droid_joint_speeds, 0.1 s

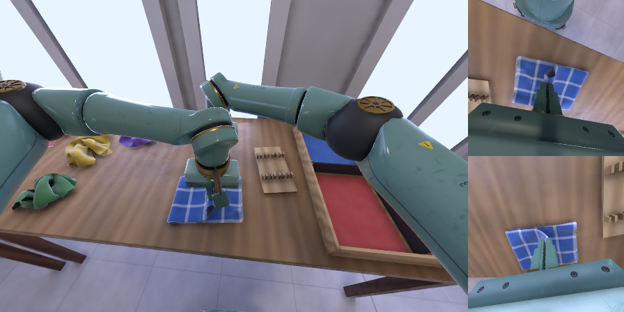R joints 107 -9 -99 54 -107 97 26, 554 93 123, -3 8 -100, 11 -99 -8, 2. L joints 108 25 -97 119 -123 107 65, 407 80 123, 2 9 -100, -11 99 8, 3. Torso joints 238. Base. Head 5 45. Camera 191 7 494, 70 6 -71, 9 -100 0

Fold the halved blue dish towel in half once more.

[-0.01, -0.12, -0.01, -0.17, 0.01, 0.02, -0.06, 1.00, 0.00, 0.08, -0.01, 0.03, 0.00, -0.01, -0.04, 0.96, 0.000, 0.002, -0.025, 0.00, 0.00, 0.00]
